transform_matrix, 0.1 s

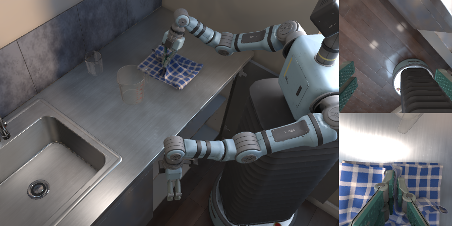R 505 -372 1003, 27 11 -96, 76 -64 15, 4. L 552 212 958, 0 0 -100, 0 -100 0, 120. Camera 675 782 2090, -11 -61 -78, -99 13 4
right matrix: 0.595 0.755 0.275 0.505 0.762 -0.639 0.106 -0.372 0.255 0.146 -0.956 1.003; gripper: 0.004
left matrix: 1.000 -0.001 -0.002 0.552 -0.001 -1.000 0.000 0.212 -0.002 0.000 -1.000 0.958; gripper: 0.120

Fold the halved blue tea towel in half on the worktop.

right matrix: 0.583 0.762 0.281 0.496 0.762 -0.633 0.134 -0.363 0.280 0.135 -0.950 1.006; gripper: 0.000
left matrix: 1.000 -0.001 0.000 0.553 -0.001 -1.000 0.001 0.212 0.000 -0.001 -1.000 0.958
